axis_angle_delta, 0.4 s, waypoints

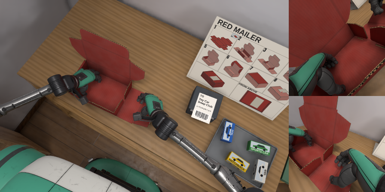R 449 50 64, -12 48 -87, 95 30 3, 39, tips 15 17 124, 21 74 125, 4 69 125, -12 77 122, -27 80 110. L 453 288 16, 1 0 -100, -98 22 -1, 68, tips 14 -4 124, 21 -88 125, 4 -86 125, -13 -87 121, -27 -90 109. Base. Camera 200 -77 960, 31 13 -94, 43 -90 2

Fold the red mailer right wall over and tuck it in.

right position: -0.2 -3.3 0.8; rotation: 0.09 -0.12 0.99 11.9; gripper: 2.6; thumb: 0.0 0.6 0.0; index: 0.0 -0.8 0.0; middle: 0.0 -0.8 0.0; ring: 0.0 -0.9 0.0; little: 0.0 -0.4 0.0
left position: -0.3 0.2 -2.0; rotation: -0.02 0.99 0.13 0.7; gripper: 5.3; thumb: 0.2 -0.5 0.1; index: 0.0 0.2 0.0; middle: 0.0 0.0 0.1; little: -0.1 0.0 0.0
base: 0.0 0.0 0.0
